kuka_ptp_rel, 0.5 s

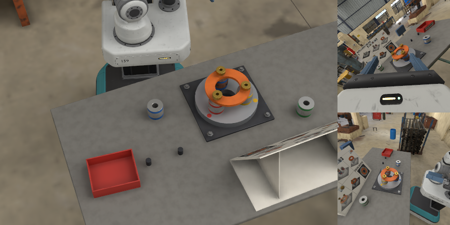R joints -102 2 128 -70 97 -18, 203 327 244, 98 -10 -18, -18 -86 -47, 90. Torso joints 354. Camera 1563 77 1559, -56 2 -83, 7 100 -2

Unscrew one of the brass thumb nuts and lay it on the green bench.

PTP_REL {A1 12.17, A2 0.14, A3 -6.58, A4 13.41, A5 -4.13, A6 31.41}
GRIP(56.4)
